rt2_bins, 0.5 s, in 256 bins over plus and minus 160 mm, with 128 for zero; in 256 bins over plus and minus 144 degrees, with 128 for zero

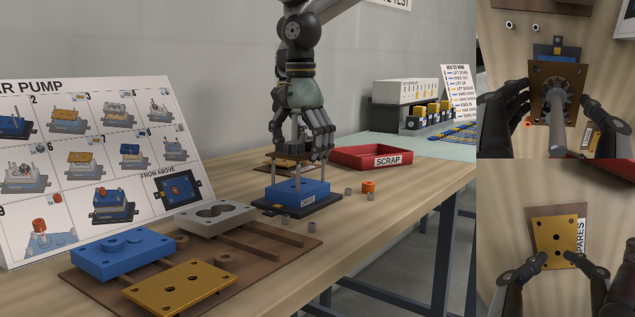R 644 -238 70, 0 1 -100, -100 1 0, 24, tips 0 -22 145, 23 103 129, 0 20 147, -23 102 129. L 448 6 116, 0 0 -100, 100 -1 0, 78, tips 0 48 145, 23 -48 147, 0 -48 147, -23 -48 147. Base. Camera -32 737 287, 65 -73 -21, -75 -66 -1

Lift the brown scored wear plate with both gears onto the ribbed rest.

0 128 128 128 128 128 128 206 128 128 128 128 128 128 128 128 128 128 128 128 118 149 150 128 128 128 128 128 128 128 128 128 128 128 128 128 128 128 128 128 128 128
